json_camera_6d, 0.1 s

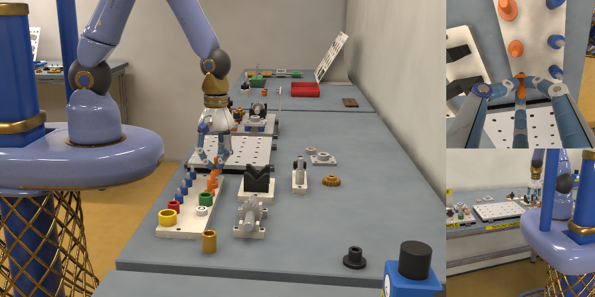R -16 37 1219, 1 95 30, -67 -22 71, 10, tips 0 -11 146, 12 7 148, -13 7 148. Base. Camera 446, -1 -95 -30
{"arm": {"position": [-0.016, 0.037, 1.219], "rotation": [-0.746, 0.203, -0.635, -0.666, -0.218, 0.713], "gripper": 0.010, "thumb": [0.000, -0.011, 0.146], "index": [0.012, 0.007, 0.148], "middle": [-0.013, 0.007, 0.148]}, "base": [0.000, 0.000, 0.000]}

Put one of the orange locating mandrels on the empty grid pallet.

{"arm": {"position": [-0.017, 0.035, 1.218], "rotation": [-0.746, 0.202, -0.635, -0.666, -0.218, 0.713], "gripper": 0.000, "thumb": [0.000, 0.004, 0.138], "index": [-0.010, -0.006, 0.133], "middle": [0.009, -0.005, 0.133]}, "base": [0.000, 0.000, 0.000]}
